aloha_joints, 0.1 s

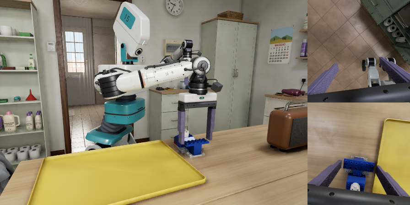R joints 92 56 -79 81 89 -103 76, 513 -385 65, 0 0 -100, -78 -63 0, 106. L joints 131 61 -97 106 -61 112 -121, 368 300 218, 0 -1 -100, 15 -99 1, 128. Torso joints 281. Base. Camera 570 -1047 315, -31 93 -18, 95 31 1
[2.293, 1.059, -1.687, 1.857, -1.065, 1.949, -2.111, 1.00, 1.614, 0.980, -1.383, 1.409, 1.555, -1.796, 1.324, 0.82, 0.281, 0.000, 0.000, 0.000]

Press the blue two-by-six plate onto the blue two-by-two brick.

[2.293, 1.060, -1.687, 1.858, -1.065, 1.949, -2.111, 1.00, 1.637, 0.972, -1.375, 1.397, 1.561, -1.825, 1.322, 0.86, 0.281, 0.000, 0.000, 0.000]
